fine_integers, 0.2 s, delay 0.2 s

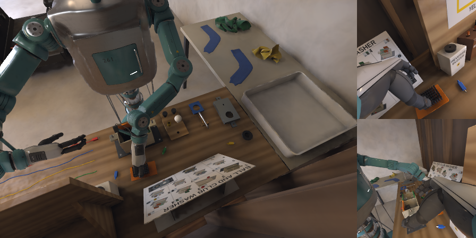R 429 -261 292, -65 49 -58, 56 83 7, 80, tips 15 -1 124, 21 94 125, 4 94 125. L 571 -85 135, -3 -26 -97, -99 13 0, 76, tips 15 -1 124, 21 -92 125, 4 -92 125. Base. Camera 831 3 863, -47 21 -86, 40 92 0
42933,-26083,29238,-6136,-21384,-4036,8005,1459,-65,12422,2125,9438,12546,373,9442,12544,57060,-8472,13476,19329,-22078,2543,7580,1498,-112,12420,2106,-9224,12525,409,-9159,12478,0,0,0

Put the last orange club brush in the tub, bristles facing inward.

42936,-26083,29236,-6134,-21385,-4038,8032,1463,-46,12424,2131,9458,12543,377,9462,12544,57041,-8602,7211,19331,-22078,2539,7600,1514,-106,12409,2100,-9247,12523,414,-9182,12480,-3,-11,-1
